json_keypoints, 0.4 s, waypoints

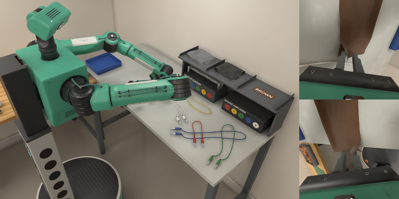R 393 -15 868, 3 59 -81, -2 -81 -59, 20. L 633 -15 868, -5 59 -81, 0 81 59, 20. Base. Camera -242 -1069 1891, 49 60 -64, 77 -63 0
{"right": {"points": [388.9, -86.0, 965.1, 392.9, 0.7, 879.9, 392.1, -31.3, 856.5]}, "left": {"points": [638.7, -86.0, 964.6, 632.7, 0.6, 879.3, 632.7, -31.6, 855.9]}, "base": [0.0, 0.0, 0.000]}

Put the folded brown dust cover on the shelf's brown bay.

{"right": {"points": [388.1, -91.2, 965.9, 392.2, -4.6, 880.6, 391.5, -36.6, 857.3]}, "left": {"points": [639.1, -91.9, 964.8, 633.2, -5.4, 879.5, 633.2, -37.5, 856.1]}, "base": [0.0, 0.1, 0.000]}
